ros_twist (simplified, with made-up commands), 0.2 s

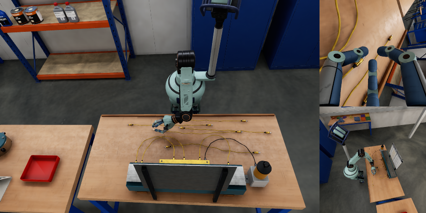R 401 -210 74, 5 -85 -53, -85 -31 42, 20, tips 0 -18 146, 15 9 147, -16 9 146. Base. Camera 1204 -18 1310, -62 -11 -78, -6 99 -10

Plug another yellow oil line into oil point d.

twist: {linear: {x: -0.058, y: 0.005, z: -0.079}, angular: {x: 0.08, y: 0.01, z: -0.53}}
gripper: {position: 0.020}
thumb: {thumb_x: 0.000, thumb_y: 0.000, thumb_z: 0.000}
index: {index_x: 0.000, index_y: 0.000, index_z: 0.000}
middle: {middle_x: 0.000, middle_y: 0.000, middle_z: 0.000}
cmd_vel: {linear: {x: 0.000, y: 0.000}, angular: {z: 0.00}}
